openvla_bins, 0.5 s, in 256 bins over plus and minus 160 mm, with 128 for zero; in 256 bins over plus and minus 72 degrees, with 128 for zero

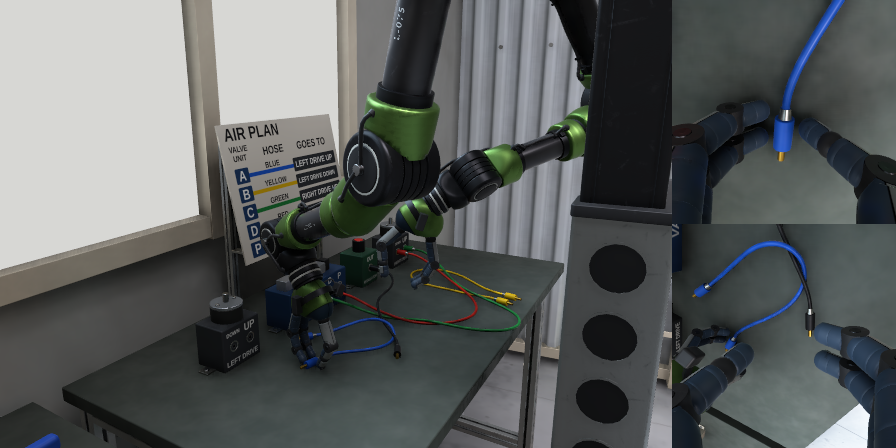R 126 99 1061, -29 94 20, 95 30 -2, 45, tips 0 -32 146, 12 31 147, -12 30 146. L -42 250 1024, 2 97 26, 68 17 -71, 22, tips 0 20 146, 12 -19 147, -12 -19 147. Base. Camera 516, -2 -97 -25

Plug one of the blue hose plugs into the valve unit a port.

128 128 128 128 128 128 91 128 128 128 128 128 128 128 128 128 128 128 128 128 128 128 0 128 123 128 128 134 128 128 133 128 128 128 128
